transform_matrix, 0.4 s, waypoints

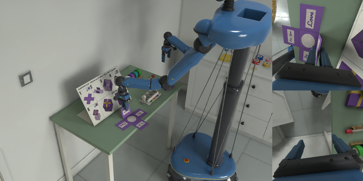R 571 -276 142, 0 0 -100, 0 100 0, 94. L 506 454 68, -22 3 -98, 96 -15 -22, 18. Base. Camera -446 1758 1356, 45 -68 -57, -83 -56 1
right matrix: -1.000 0.000 0.000 0.571 0.000 1.000 0.000 -0.276 0.000 0.000 -1.000 0.142; gripper: 0.094
left matrix: 0.153 0.964 -0.219 0.506 0.988 -0.149 0.034 0.454 0.000 -0.222 -0.975 0.068; gripper: 0.018
base: 0.000 0.000 0.000

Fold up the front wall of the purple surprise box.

right matrix: -1.000 0.000 0.000 0.572 0.000 1.000 0.000 -0.276 0.000 0.000 -1.000 0.142
left matrix: 0.156 0.964 -0.214 0.506 0.988 -0.152 0.031 0.455 -0.002 -0.217 -0.976 0.068; gripper: 0.000
